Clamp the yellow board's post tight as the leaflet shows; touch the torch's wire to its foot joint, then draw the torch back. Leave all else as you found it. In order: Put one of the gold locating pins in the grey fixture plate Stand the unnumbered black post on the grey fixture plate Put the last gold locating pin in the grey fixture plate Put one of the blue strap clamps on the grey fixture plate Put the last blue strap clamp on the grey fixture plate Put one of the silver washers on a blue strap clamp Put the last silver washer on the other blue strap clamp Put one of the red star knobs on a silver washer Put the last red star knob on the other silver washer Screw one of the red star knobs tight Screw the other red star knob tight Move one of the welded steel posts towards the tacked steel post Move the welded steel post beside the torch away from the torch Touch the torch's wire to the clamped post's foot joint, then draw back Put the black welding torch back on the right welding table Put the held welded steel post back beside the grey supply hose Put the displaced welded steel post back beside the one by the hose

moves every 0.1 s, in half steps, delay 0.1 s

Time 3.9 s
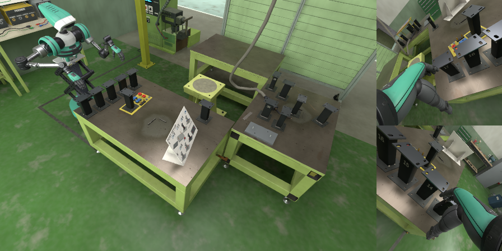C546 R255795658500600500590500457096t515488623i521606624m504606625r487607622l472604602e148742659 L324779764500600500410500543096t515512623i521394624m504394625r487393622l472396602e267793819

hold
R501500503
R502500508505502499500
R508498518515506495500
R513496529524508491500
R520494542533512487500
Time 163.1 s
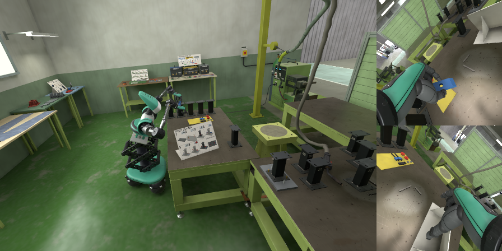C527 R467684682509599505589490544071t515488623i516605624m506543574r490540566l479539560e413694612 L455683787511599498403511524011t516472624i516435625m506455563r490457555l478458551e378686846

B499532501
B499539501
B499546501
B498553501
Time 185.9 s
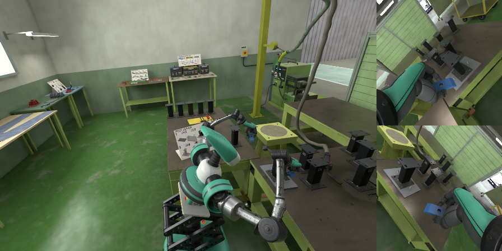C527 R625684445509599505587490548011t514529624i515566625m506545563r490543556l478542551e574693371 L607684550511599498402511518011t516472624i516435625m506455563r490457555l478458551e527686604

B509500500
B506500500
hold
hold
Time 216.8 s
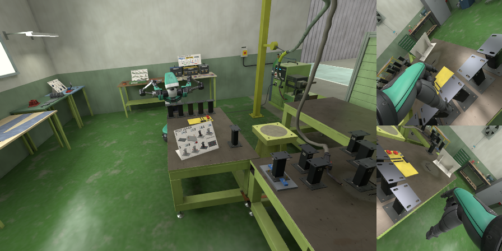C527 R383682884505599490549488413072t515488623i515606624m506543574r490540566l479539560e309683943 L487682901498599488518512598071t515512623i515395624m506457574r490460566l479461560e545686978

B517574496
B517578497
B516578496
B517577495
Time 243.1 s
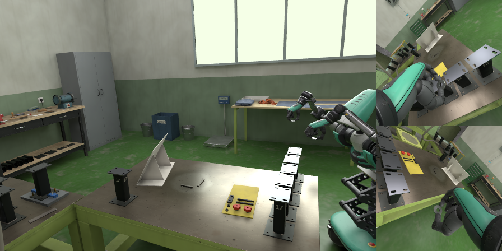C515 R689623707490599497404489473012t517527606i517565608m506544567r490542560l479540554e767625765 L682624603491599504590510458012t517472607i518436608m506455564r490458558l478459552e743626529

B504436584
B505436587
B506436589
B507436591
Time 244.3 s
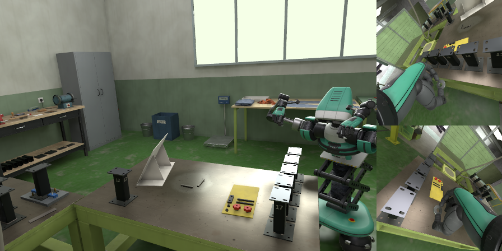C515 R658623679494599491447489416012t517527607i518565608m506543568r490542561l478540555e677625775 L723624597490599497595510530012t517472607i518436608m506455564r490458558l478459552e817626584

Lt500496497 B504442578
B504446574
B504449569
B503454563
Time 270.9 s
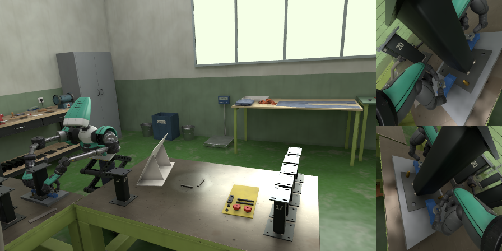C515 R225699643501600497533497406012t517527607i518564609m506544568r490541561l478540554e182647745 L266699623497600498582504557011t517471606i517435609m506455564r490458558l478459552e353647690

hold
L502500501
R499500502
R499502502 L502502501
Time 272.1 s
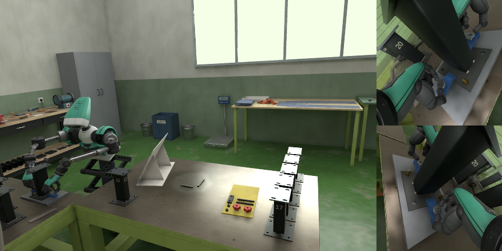C515 R224700643501600497533497406012t517527607i518564609m506544568r490541561l478540554e182648745 L266700624497600498582504557011t517472607i517435609m506455564r490458558l478459552e354647690

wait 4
L499500502
R500500503
R500502503
hold
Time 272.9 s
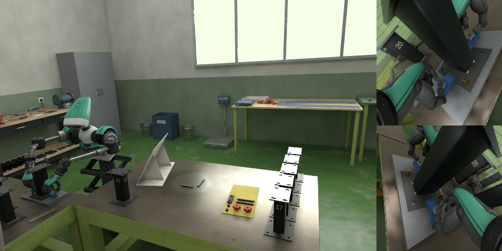C515 R224700643501600497533497406012t517527607i518564609m506544568r490541561l478540554e182648745 L266700624497600498582504557011t517472607i517435609m506455564r490458558l478459552e354647690

R500504500
R500506500
R500506500
R502506501
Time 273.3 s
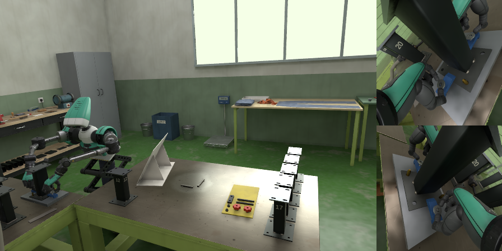C515 R224701643501600497533497406012t517527607i518564609m506544568r490541561l478540554e182648745 L266700624497600498582504557011t517472607i517435609m506455564r490458558l478459552e354647690

R502506501
R502506501
hold
hold
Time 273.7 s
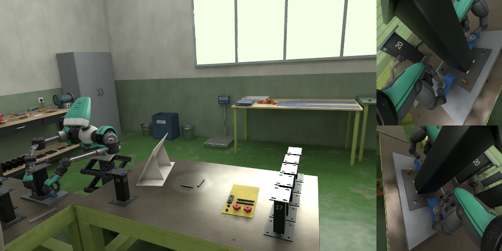C515 R225702643501600497533497406012t517527607i518564609m506544568r490541561l478540554e182649745 L266700624497600498582504557011t517472607i517435609m506455564r490458558l478459552e354647690

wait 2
L499498502
hold
L499500502
hold
L502502501
L502504501
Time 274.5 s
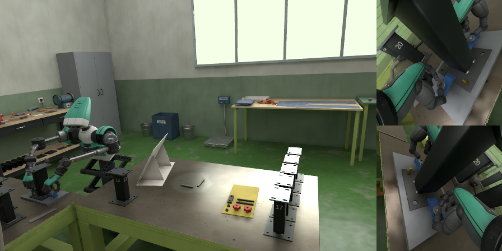C515 R225702643501600497533497406012t517527607i518564609m506544568r490541561l478540554e182649745 L266700624497600498582504557011t517472607i517435609m506455564r490458558l478459552e354647690

hold
L500498500
hold
hold
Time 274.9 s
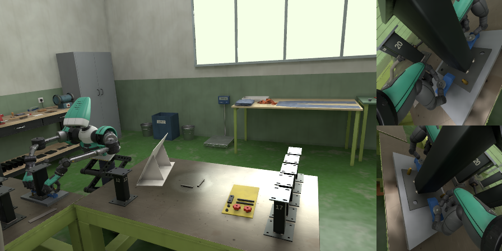C515 R225702643501600497533497406012t517527607i518564609m506544568r490541561l478540554e182649745 L266700624497600498582504557011t517472607i517435609m506455564r490458558l478459552e353647690

hold
hold
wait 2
Lt499498499i501506496
L500500500
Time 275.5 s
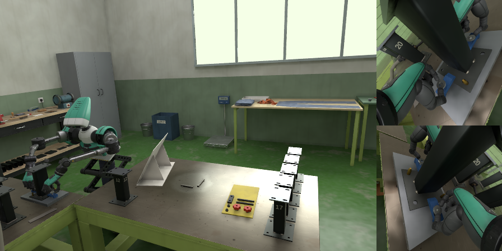C515 R225702643501600497533497406012t517527607i518564609m506544568r490541561l478540554e182649745 L266700624497600498582504557011t517472607i517435609m506455564r490458558l478459552e353647690

hold
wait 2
L500500500
hold
L500500500
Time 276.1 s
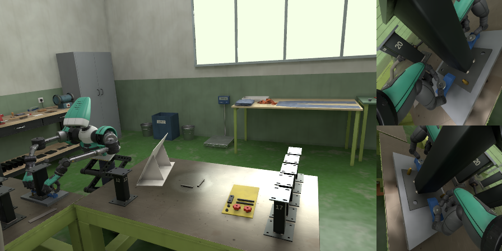C515 R225702643501600497533497406012t517527607i518564609m506544568r490541561l478540554e182649745 L266700623497600498582504557012t517472607i518436607m506455564r490458558l478459552e353647690

L500500500
L499502502
L499502502
L499504502
L500504500
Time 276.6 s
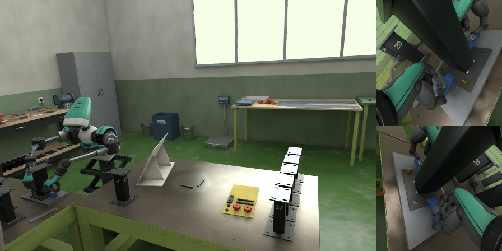C515 R225702643501600497533497406012t517527607i518564609m506544568r490541561l478540554e182649745 L266701623497600498582504557012t517472607i518436607m506455564r490458558l478459552e353647690

L500504500
L500504500
L500504500
hold
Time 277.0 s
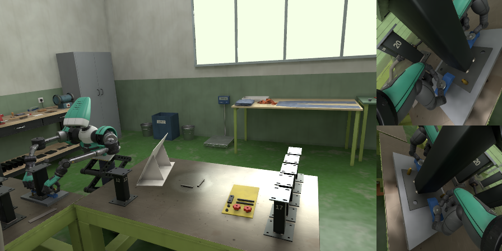C515 R225702643501600497533497406012t517527607i518564609m506544568r490541561l478540554e182649745 L266702623497600498582504557012t517472607i518436607m506455564r490458558l478459552e353648690

hold
Lt500497498i501505499
hold
hold
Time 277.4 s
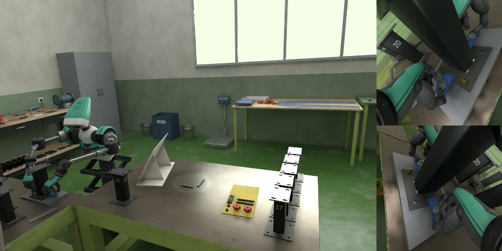C515 R225702643501600497533497406012t517527607i518564609m506544568r490541561l478540554e182649745 L266702623497600498582504557012t517472607i518436608m506455564r490458558l478459552e353648690

Rt499501499i500497498 Lt500498499i501503499
Rt500501500i500499500 Lt500499500i500501499
Rt500499500i500501500 Lt500501500i500499499
Rt500498500i500502500 Lt500502500i500498499
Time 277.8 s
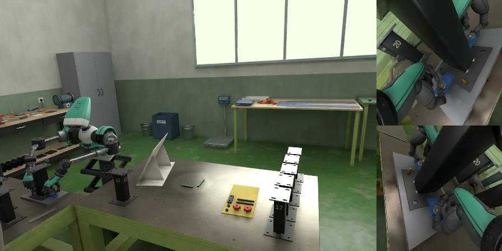C515 R225702643501600497533497406012t517527607i517564609m506544568r490541561l478540554e182649745 L266702623497600498582504557012t517472607i518436608m506455564r490458558l478459552e353648690

Rt500497500i500503500 Lt500503500i500497500
Rt499494500i499507500m500500503r500500502l500500502 Lt500506500i499493500m500501504r500501502l501501502
Rt499497499i499506499m500499504r500499503l501499503 Lt500504499m500501506r500502504l500501504
Rm500499505l501498503 Li499496500m500501507r500503504l500501503
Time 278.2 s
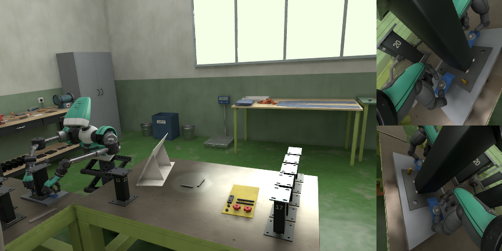C515 R225702643501600497533497406020t517522607i517571608m506544570r490541562l478540556e182649745 L266702623497600498582504557020t517478607i517429608m506456568r490459560l478460554e353648690

Rr500499503l501499503 Lm500500505r500502504
Rm500500502r500500502l500500502 Lm500500504r500500502l501500502
R500492500r500500502 L499492502r500500502
R500472500 L500474500r500500502
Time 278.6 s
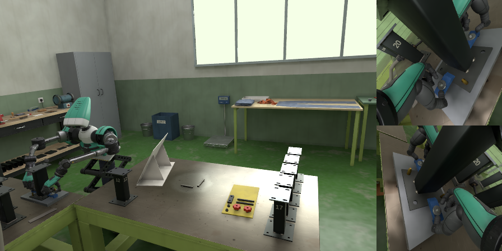C515 R225702643501600497533497406020t516522606i517572608m506543573r490540565l479539559e182649745 L266702623497600498582504557021t517478606i517428608m506456574r490460563l479460557e353648690

R496446507m500500501 L506450502r500500502l500500502
R490422528 L528430507
R484410554 L550416518r500499501
R479406579e442450558 L567410532l500500501
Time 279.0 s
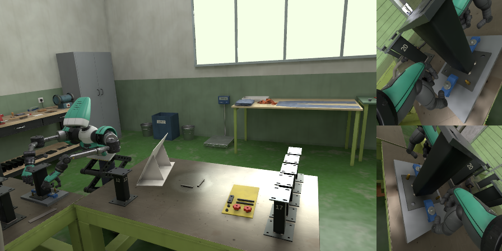C515 R223691646501600497533496406020t516522606i517572608m506543574r490540566l479539559e180645746 L269692624497600498582504557021t517478606i517428608m506456574r490460565l479460559e355646691

R476406592500502500500e438450568 L570406544
R466406594500506500500e443454575 L559402557502498501500e561476540
R458408592501512498500e448462579 L540400564502496501500
R446408590498516499500 L518394569499492502500
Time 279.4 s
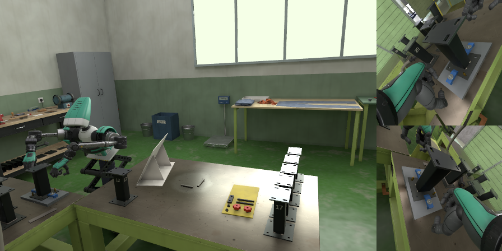C515 R218672664501600495530495405020t516522606i517572608m506543574r490540566l479539559e168636759 L281673633496600497581505558021t517478606i517428608m506456574r490460566l478460559e367642698

R441412591498520499500 L501394574499490502500
R441416591498520499500 L492392576499490502500
R443414588500522500500 L490390575500490503500
R445416589500522500500e481478580 L489392576500490503500
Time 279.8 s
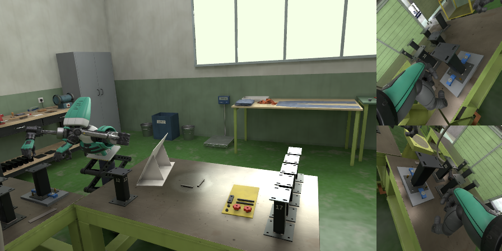C515 R205653684501600493516493402020t516522606i517572608m506543574r490540566l479539559e157630781 L281649650494600495577508564021t517478606i517428608m506456574r490460566l478460559e372636703

R445416589498522499500e484480583 L490396575499490502500
R443414588498520499500 L490406572499490502500e487464500
R443420585500520500500 L492422563499492502500e489468501
R448420579498518499500 L492436548499494502500
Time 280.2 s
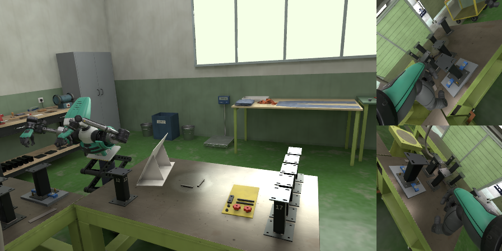C515 R195638699500600491503491400020t516522606i517572608m506543574r490540566l479539559e155627793 L280632662493600493572510568021t517478606i517428608m506456574r490460566l478460559e371631703

R457432574498516499500 L496458536
R464446559500514500500 L499480517502498501500
R473462540502510501500 L501492506
R486480520
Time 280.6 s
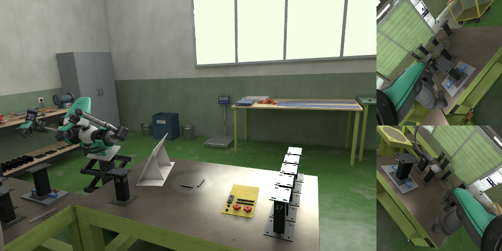C515 R186626712499599489492489401020t516522606i517572608m506543574r490540566l479539559e154627804 L279625668492599493571511570021t517478606i517428608m506456574r490460566l478460559e369626703

R495492506
R499498502500500500500
hold
hold
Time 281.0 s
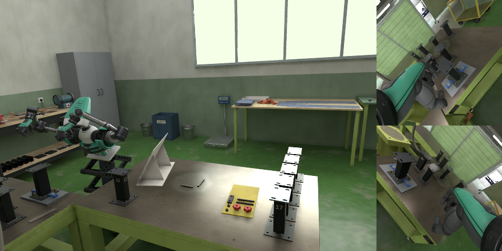C515 R185624714499599489491489401020t516522606i517572608m506543574r490540566l479539559e154626805 L279625668492599493571510570021t517478606i517428608m506456574r490460566l478460559e369627703

Lt500501502i500498503
Lt500507510i498490512
Lt501519517i498477517
Lt499529514i499471511
Lt500526506i501481504
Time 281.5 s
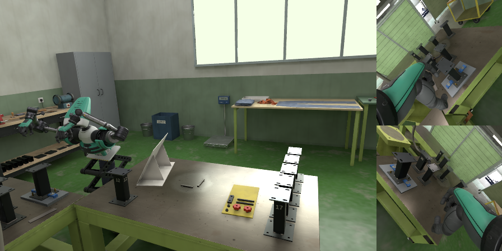C515 R185624714499599490491489401020t516522606i517572608m506543574r490540566l479539559e154626805 L279625668492599493571510570042t518491620i514410624m506456574r490460566l478460559e369627703

Lt499515500i501490499
Lt498505500
Lt498502500
hold
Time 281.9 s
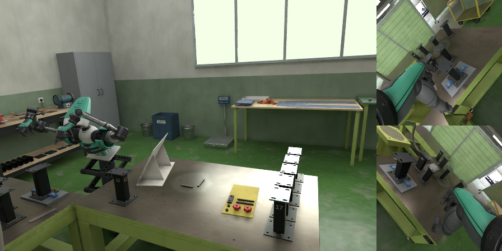C515 R185624714499599490491489401020t516522606i517572608m506543574r490540566l479539559e154626805 L279625668492599493571510570070t516511623i515395624m506456574r490460566l478460559e369627703

Lt500501500
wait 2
Rt501499502i500501502
Rt501495509i498507510
Rt501483516i498520516
Rt501473515i499527513
Rt498472508i501521506
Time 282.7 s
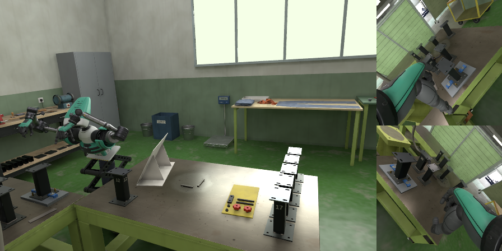C515 R185624714499599490491489401031t517516615i515581619m506543574r490540566l479539559e154626805 L279625668492599493571510570071t515512623i515395624m506456574r490460566l478460559e369627703

Rt499483502i501510501
Rt498493499i501506499
Rt499497499i500503499
hold
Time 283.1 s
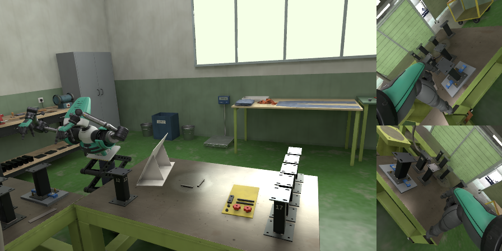C515 R185624714499599490491489401069t516490624i515604624m506543574r490540566l479539559e154626805 L279625668492599493571510570071t515512623i515395624m506456574r490460566l478460559e369627703

hold
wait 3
B496500500
B488500500
B479499500
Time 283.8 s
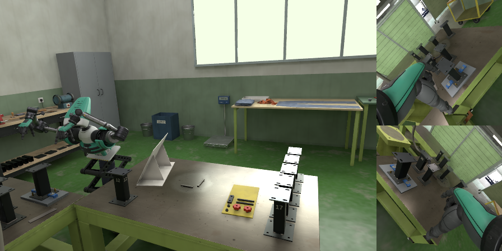C515 R185624714499599490491490401071t515488623i515605624m506543574r490540566l479539559e154626805 L279625668492599493571510570071t515512623i515395624m506456574r490460566l478460559e369627704

R505494507 B472499500
B464499501
B457499501
B450498501
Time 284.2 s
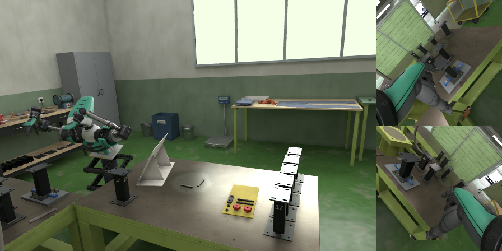C515 R190625725499599490491490401071t515488623i515605624m506543574r490540566l479539559e160626819 L284625680492599493571510570071t515512623i515395624m506456574r490460566l478460559e375627718

L502496504 B444498500
B438499500
B433499501
B429498501
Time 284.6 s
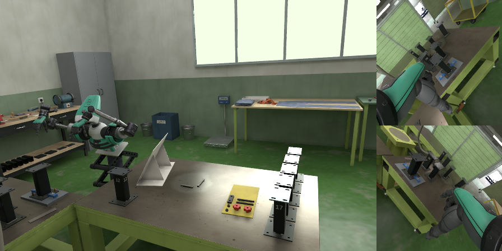C515 R198624743499599490491490401071t515488623i515605624m506543574r490540566l479539559e167626834 L292625698492599493571510570071t515512623i515395624m506456574r490460566l478460559e382627734

B426497501
B424498501
B423498501
B422498501
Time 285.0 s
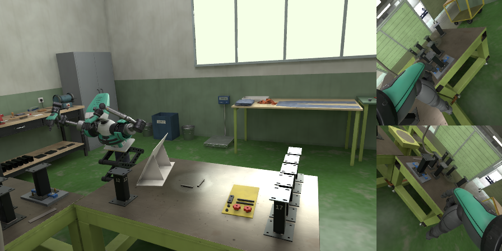C515 R210624770499599490491490401071t515488623i515605624m506543574r490540566l479539559e179626861 L304625725492599493570510570071t515512623i515395624m506456574r490460566l478460559e394627761

B423498501
B424498501
B427498501
B430498501
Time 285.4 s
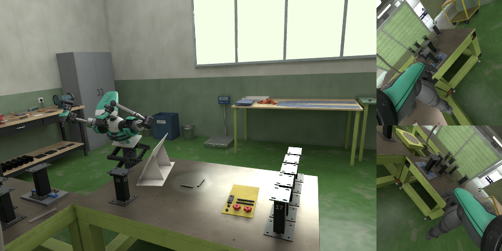C515 R223624798499599489492489401071t515488623i515605624m506543574r490540566l479539559e191626889 L317625753492599493570510570071t515512623i515395624m506456574r490460566l478460559e407627789

B434498500
B439498500
B445498501
B452499501
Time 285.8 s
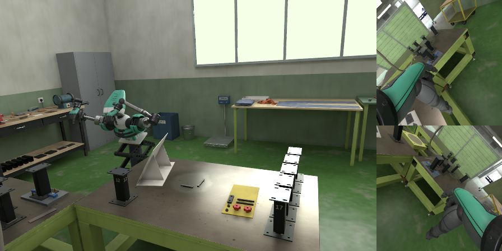C515 R234624823499599489492489401071t515488623i515605624m506543574r490540566l479539559e202626913 L328625778492599493570511570071t515512623i515395624m506456574r490460566l478460559e418627814

B459499500
B466499500
B473499501
B482500501
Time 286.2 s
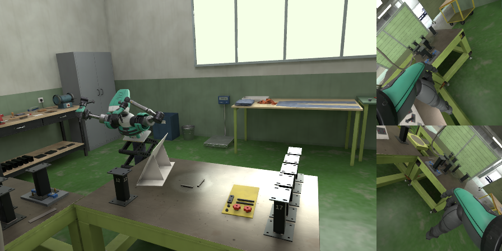C515 R241624838499599489492489401071t515488623i515605624m506543574r490540566l479539559e209626929 L335625794492599493570511571071t515512623i515395624m506456574r490460566l478460559e425627830

B491500500
B497501500
B500505500
B500510500
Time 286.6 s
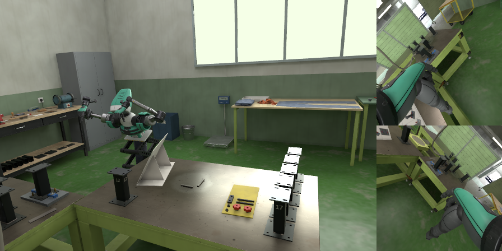C515 R243624842499599489492489401071t515488623i515605624m506543574r490540566l479539559e211626933 L337625798492599493570510571071t515512623i515395624m506456574r490460566l478460559e427627834

B500516500
B500521500
B501526500
B500531500
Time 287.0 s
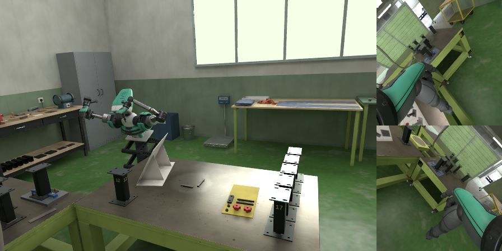C515 R248624840499599489492489401071t515488623i515605624m506543574r490540566l479539559e216626931 L342625796492599493570510571071t515512623i515395624m506456574r490460566l478460559e432626832

B500537500
B500542500
B500546500
B500550501
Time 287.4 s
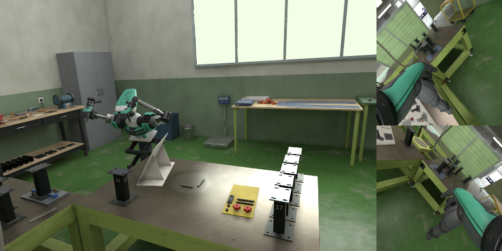C515 R263624833499599489492489401071t515488623i515605624m506543574r490540566l479539559e233626923 L357625789492599493570510571071t515512623i515395624m506456574r490460566l478460559e449627824

B500554500
B500558500
B500562500
B500566501
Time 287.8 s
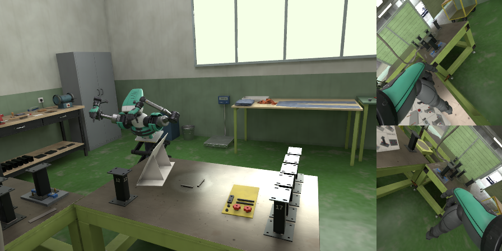C515 R283624824499599489492489401071t515488623i515605624m506543574r490540566l479539559e254626913 L377625780492599493570510571071t515512623i515395624m506456574r490460566l478460559e470627815

B500569501
B500571500
B500573500
B500575500
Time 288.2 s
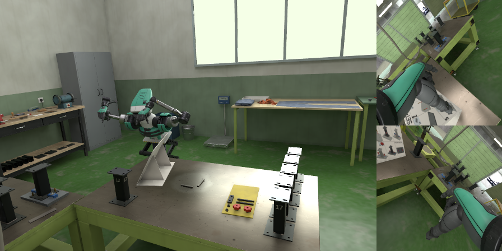C515 R305624814499599489492489401071t515488623i515605624m506543574r490540566l479539559e273626904 L400625770492599493570510571071t515512623i515395624m506456574r490460566l478460559e489627806

B500577501
B500578501
B500579501
B500579500
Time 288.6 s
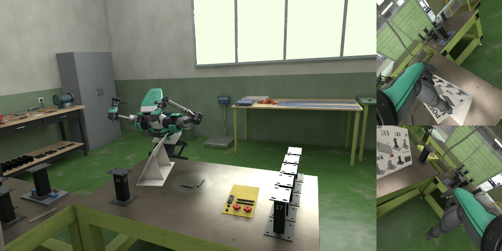C515 R333624801499599489492489401071t515488623i515605624m506543574r490540566l479539559e301626892 L428625757492599493570510571071t515512623i515395624m506456574r490460566l478460559e517627794

B500579500
B500579500
B500579501
B500578501
